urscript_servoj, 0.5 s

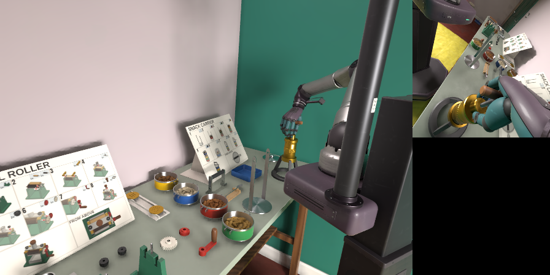R joints 58 55 48 70 -9 91 -124, 487 -203 230, -1 -1 -100, -32 95 0, 28, tips 14 27 124, 22 69 125, 5 70 125, -12 65 122, -28 65 109. Torso joints 754. Base. Camera -422 727 582, 86 -42 -30, -43 -90 2
servoj([1.0113, 0.9632, 0.8326, 1.2237, -0.1503, 1.5914, -2.1655])
rq_move(182)
set_thumb([0.014, 0.027, 0.124])
set_index([0.022, 0.069, 0.125])
set_middle([0.005, 0.070, 0.125])
set_ring([-0.012, 0.065, 0.122])
set_little([-0.028, 0.065, 0.109])
set_torso([0.754])
set_base([0.000, 0.000, 0.0000])

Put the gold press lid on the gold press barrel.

servoj([1.2443, 0.6525, 0.7644, 1.7225, 0.2732, 0.7567, -1.5045])
rq_move(221)
set_thumb([0.016, 0.057, 0.113])
set_index([0.020, 0.052, 0.119])
set_middle([0.005, 0.058, 0.121])
set_little([-0.027, 0.064, 0.109])
set_base([0.000, 0.000, -0.0001])
